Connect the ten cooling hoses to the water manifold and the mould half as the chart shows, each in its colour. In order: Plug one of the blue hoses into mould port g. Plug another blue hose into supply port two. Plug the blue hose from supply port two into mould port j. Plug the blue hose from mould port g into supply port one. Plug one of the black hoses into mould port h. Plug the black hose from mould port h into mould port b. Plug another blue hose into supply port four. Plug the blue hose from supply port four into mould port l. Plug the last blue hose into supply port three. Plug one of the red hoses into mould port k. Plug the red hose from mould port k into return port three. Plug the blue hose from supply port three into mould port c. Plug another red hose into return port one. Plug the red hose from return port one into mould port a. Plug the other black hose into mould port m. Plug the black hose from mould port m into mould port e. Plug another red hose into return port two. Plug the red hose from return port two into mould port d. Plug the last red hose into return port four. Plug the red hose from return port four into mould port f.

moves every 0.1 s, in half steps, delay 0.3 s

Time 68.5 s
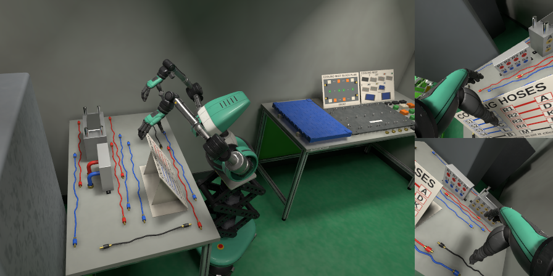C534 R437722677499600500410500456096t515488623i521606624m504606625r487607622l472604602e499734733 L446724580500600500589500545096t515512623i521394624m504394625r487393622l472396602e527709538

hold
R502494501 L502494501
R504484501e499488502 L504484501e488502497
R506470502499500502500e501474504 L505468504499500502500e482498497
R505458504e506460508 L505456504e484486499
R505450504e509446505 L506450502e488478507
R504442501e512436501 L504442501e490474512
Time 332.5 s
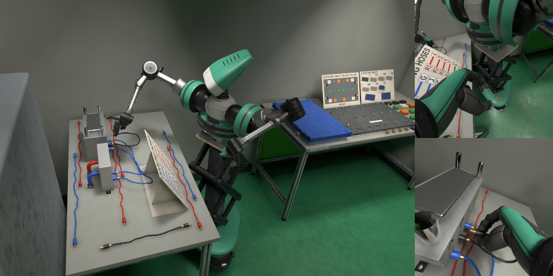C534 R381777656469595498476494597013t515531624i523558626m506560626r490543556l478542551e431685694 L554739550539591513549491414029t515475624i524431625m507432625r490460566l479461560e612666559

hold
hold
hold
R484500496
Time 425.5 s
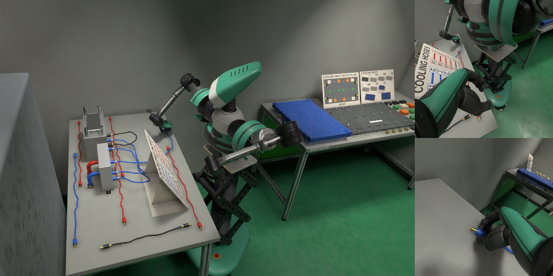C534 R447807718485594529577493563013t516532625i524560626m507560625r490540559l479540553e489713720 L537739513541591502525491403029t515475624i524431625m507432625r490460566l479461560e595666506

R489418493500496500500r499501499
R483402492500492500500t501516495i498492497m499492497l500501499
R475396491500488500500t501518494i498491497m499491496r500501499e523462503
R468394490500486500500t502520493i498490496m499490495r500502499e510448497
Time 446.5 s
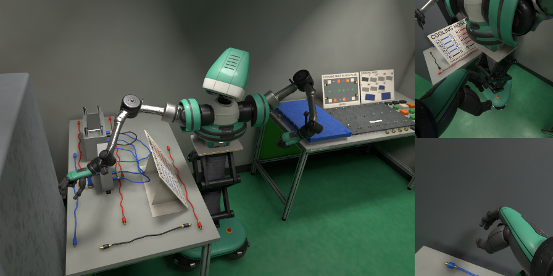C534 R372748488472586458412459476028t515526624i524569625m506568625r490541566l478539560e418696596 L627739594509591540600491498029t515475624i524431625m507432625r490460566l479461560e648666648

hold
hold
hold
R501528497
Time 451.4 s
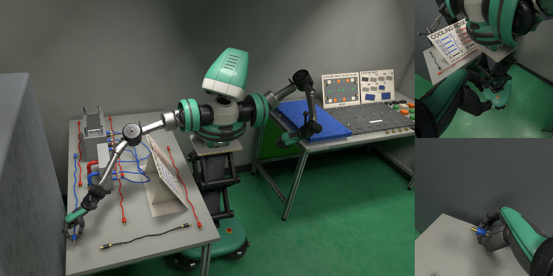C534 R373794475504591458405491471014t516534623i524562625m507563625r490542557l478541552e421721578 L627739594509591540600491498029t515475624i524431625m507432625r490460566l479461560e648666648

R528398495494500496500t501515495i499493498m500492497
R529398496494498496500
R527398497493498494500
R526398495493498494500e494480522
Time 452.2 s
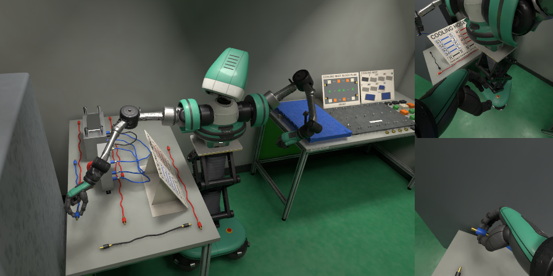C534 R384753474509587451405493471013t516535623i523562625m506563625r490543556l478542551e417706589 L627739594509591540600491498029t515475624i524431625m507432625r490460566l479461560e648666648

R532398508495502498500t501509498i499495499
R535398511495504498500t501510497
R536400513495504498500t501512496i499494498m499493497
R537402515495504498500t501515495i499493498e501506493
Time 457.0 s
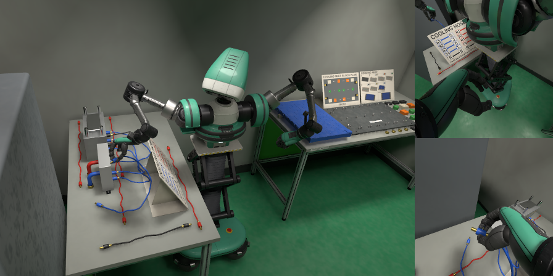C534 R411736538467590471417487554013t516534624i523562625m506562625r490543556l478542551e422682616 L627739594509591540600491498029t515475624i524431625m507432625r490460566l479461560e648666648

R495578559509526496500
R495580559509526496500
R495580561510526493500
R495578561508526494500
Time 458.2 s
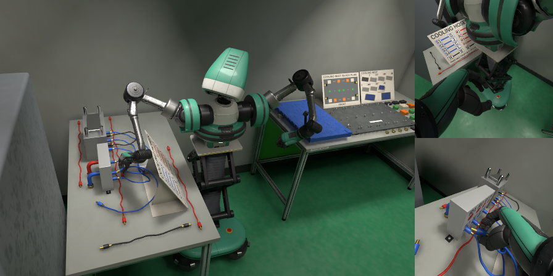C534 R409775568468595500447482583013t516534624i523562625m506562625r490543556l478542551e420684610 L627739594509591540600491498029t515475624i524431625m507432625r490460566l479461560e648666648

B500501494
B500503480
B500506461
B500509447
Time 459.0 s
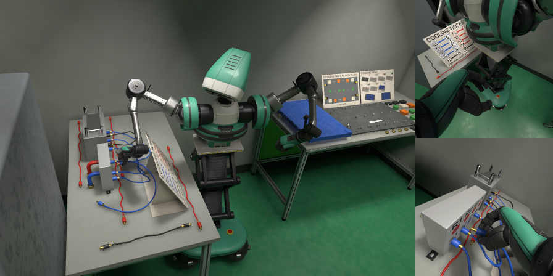C534 R404775588468595504459482590013t516534624i524562625m507562625r490543556l478542551e422684628 L623739583515591538598491484029t515475624i524431625m507432625r490460566l479461560e652666633

hold
hold
hold
hold
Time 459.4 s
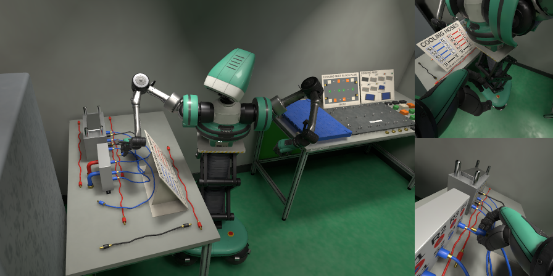C534 R403775603469595507468482593013t516534624i524562625m507562625r490543556l478542551e424684640 L620739575518591537596491474029t515475624i524431625m507432625r490460566l479461560e654666623

hold
hold
hold
R500476500t501511496i499496499
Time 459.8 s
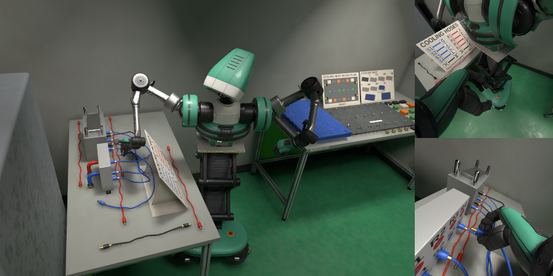C534 R402775603469595507468482593013t516534624i524562625m507562625r490543556l478542551e424684640 L620739575519591537596491474029t515475624i524431625m507432625r490460566l479461560e654666623

R502450499
R503424498
R504422499
R503474500t501513496i500495498m499492496
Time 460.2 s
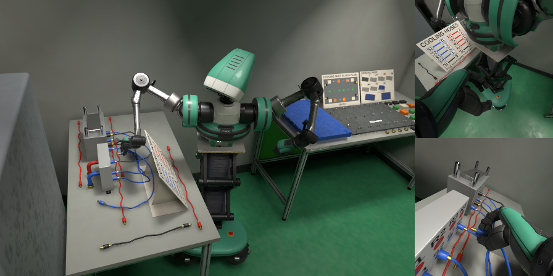C534 R403770602469595507468482593013t516534624i523562625m507562625r490543556l478542551e426682642 L620739575519591537596491474029t515475624i524431625m507432625r490460566l479461560e654666623

R502538499500500500500t501515495i499494498e485518486
R499582498t500513496
R499594498t500512496i499495499m500494497
R500596500t500514496i500494499m500493497
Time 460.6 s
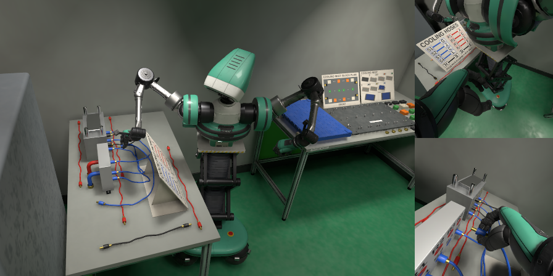C534 R404765602468595507468482593013t517534624i523562625m506562624r490543556l478542551e427680645 L621739576518591537596491474029t515475624i524431625m507432625r490460566l479461560e654666623

R501592502t500516495m500492497
R502576503t500517494i499493497
R502554503m499491496
R500528500i499493498
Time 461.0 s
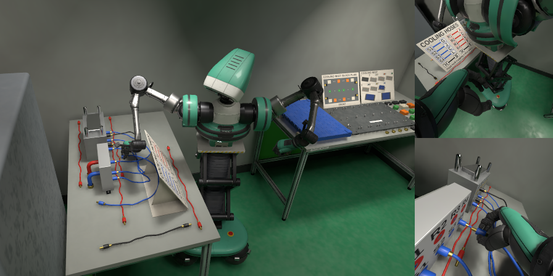C534 R403785602469595507468482593013t517534624i524562625m506562624r490543556l478542551e421688635 L620739575518591537596491474029t515475624i524431625m507432625r490460566l479461560e654666623

Rt500513496i499494499m499492497
R500500500t500510497i500495499m500494497
hold
R500500500498500501500
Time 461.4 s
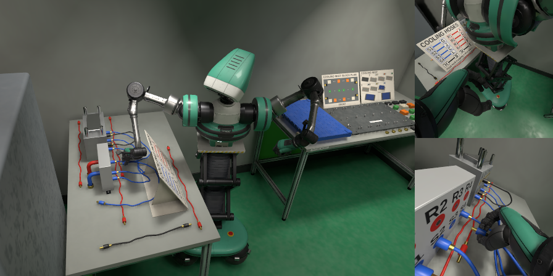C534 R403792602469595507468482593013t516534624i523562625m506562625r490543556l478542551e419692631 L620739575518591537596491474029t515475624i524431625m507432625r490460566l479461560e654666623

R491504494496496508500
R478510491495490516500
R468518487492486523500
R461520484490486527500t500512496
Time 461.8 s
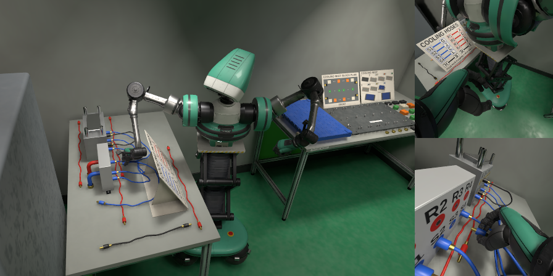C534 R402793602467594506468483593013t516534624i524562625m506562624r490543556l478542551e419692631 L620739575518591537596491474029t515475624i524431625m507432625r490460566l479461560e654666623

R464514485493490520500t500514495i499494498m500493497
R470504487t500516494m500492497
R480500493t500514495m500493497
R488500497t500511497i499496499m499494498
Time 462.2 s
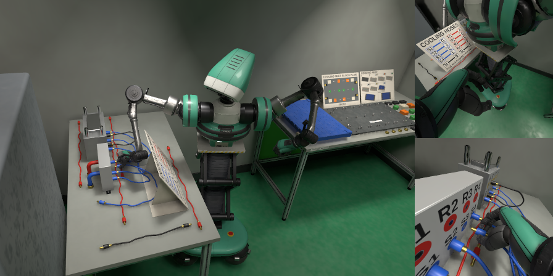C534 R395796599452588498463482591013t516534624i524562625m506562624r490543556l478542551e418696627 L620739575518591537596491474029t515475624i524431625m507432625r490460566l479461560e654666623

hold
R499498498
Rt500512496
hold
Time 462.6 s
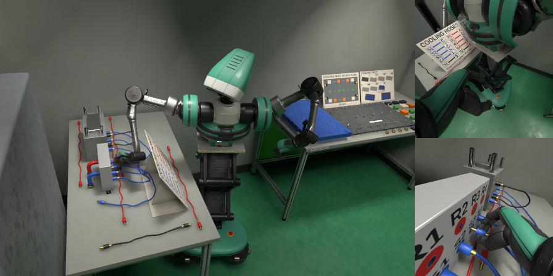C534 R391796597451587497462482591013t516534624i523562625m506562625r490543556l478542551e418696627 L620739575518591537596491474029t515475624i524431625m507432625r490460566l479461560e654666623

Rt500514495i499494498m500493497
R496500498498504501500t500515495i499493498m500492497
R489500496498508501500t500516494
R488500494500510500500i499492497m500491496
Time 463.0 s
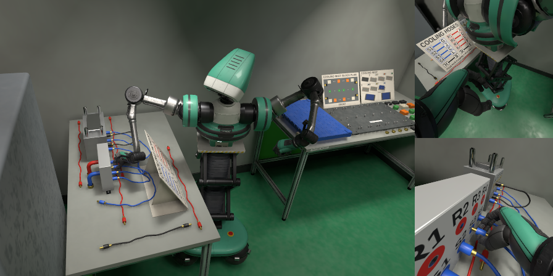C534 R391796597451587497462482591013t516534624i523562625m506562625r490543556l478542551e418696627 L620739575518591537596491474029t515475624i524431625m507432625r490460566l479461560e654666623

R486500495t501518494m500490496
R489500496t503520492i499491497m500489495
R490500497500498500500t504523491i499491497m499488495e499504506
Rt504524490i499490497
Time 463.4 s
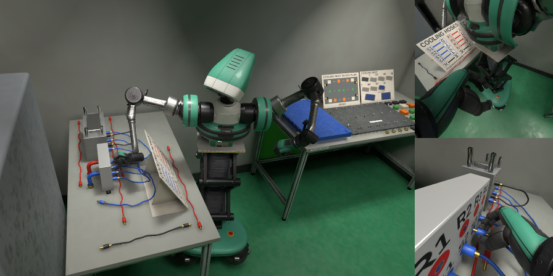C534 R390796597451587500467482593012t514534624i523561625m506562625r490543556l478542551e417697626 L620739575518591537596491474029t515475624i524431625m507432625r490460566l479461560e654666623

R492500496498498501500m499487494
Rt505524490
hold
hold
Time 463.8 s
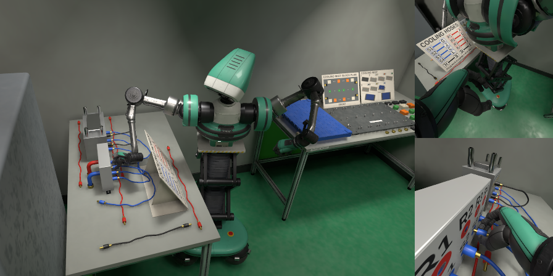C534 R390796597451587499467482593012t514535623i523561625m506562625r490543556l478542551e417698627 L620739575518591537596491474029t515475624i524431625m507432625r490460566l479461560e654666623

R500500500t504520492i499492497m499489495
R503502500t501509497i499496499m500495498
R504502502497506500500t499500500i500501500m500501500
R506502505493514498500t499499500i500501500
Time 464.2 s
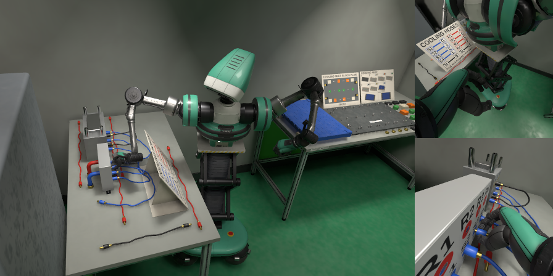C534 R389796596451587499467482593012t515535624i524561625m506562625r490543556l478542551e417698627 L620739575518591537596491474029t515475624i524431625m507432625r490460566l479461560e654666623

R509500506488520497500t499499500i500502500m500502500
R512500506484526495500t499499500i500502500m500502500
R512500509482528496500t500498500i500503500m500503500
R510502507482528499500i500501500m500501500
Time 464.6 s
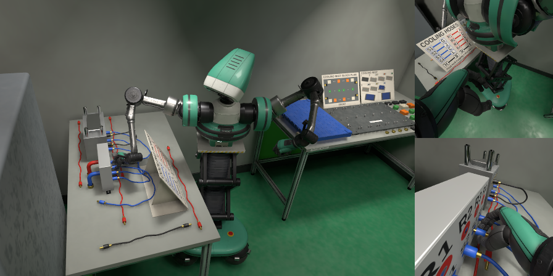C534 R390796597452587499474487596016t515532624i524563625m506564625r490543556l478542551e417697628 L620739575518591537596491474029t515475624i524431625m507432625r490460566l479461560e654666623

R510502507482528499500t500498499m500499500
R510502507482528499500t500500499m500499500
R510500507483528500500
R512500506484528502500
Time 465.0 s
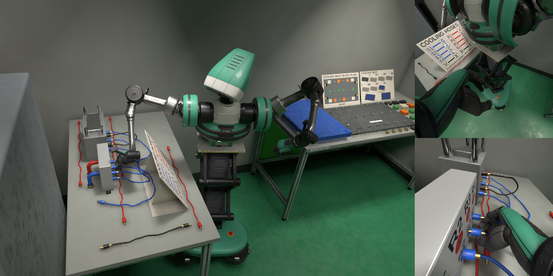C534 R393797598452588497494501600020t515530624i524565625m506566625r490543556l478542551e418696630 L620739575518591537596491474029t515475624i524431625m507432625r490460566l479461560e654666623

R509500506486522501500
R506502505490516500500t500499501i500501500r500500503l500499503
Rt500498501m500501500r500499504
R503500500498504501500
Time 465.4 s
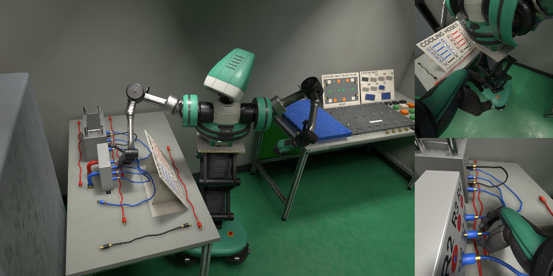C534 R395797600451587495513512598020t515530623i523564625m506565625r490543556l478542551e419694633 L620739575518591537596491474029t515475624i524431625m507432625r490460566l479461560e654666623

Ri500501500l500500502
Rr500500502
Rt500503500i500498500m500498500r500499506l501498506
Rt500505500i500496500m500496500
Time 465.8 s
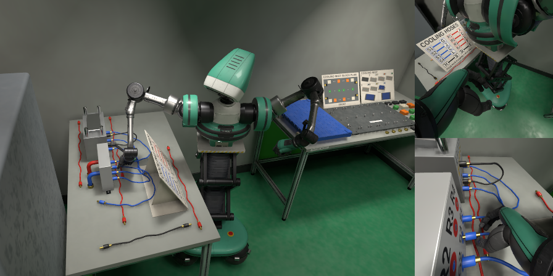C534 R396797600450587496517515597023t515528624i524565625m506566625r490542560l478541554e419694633 L620739575518591537596491474029t515475624i524431625m507432625r490460566l479461560e654666623

Rr500499504
Rt500502500i500496500m500496500
Rt500499500i500496500m500496500
R498500501i500496500m500496500
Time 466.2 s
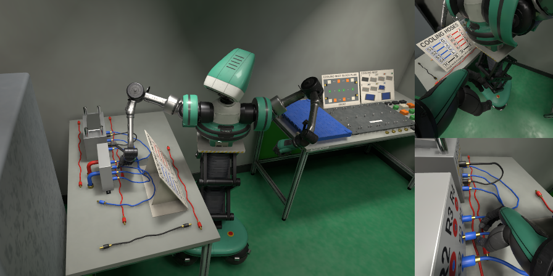C534 R396797600450587496517515598017t515531624i524562625m506563625r490541565l478539560e419694633 L620739575518591537596491474029t515475624i524431625m507432625r490460566l479461560e654666623

Ri500496500m500496500
Ri500496500m500495500
Ri500495500m500495500
Ri500495500m500495500
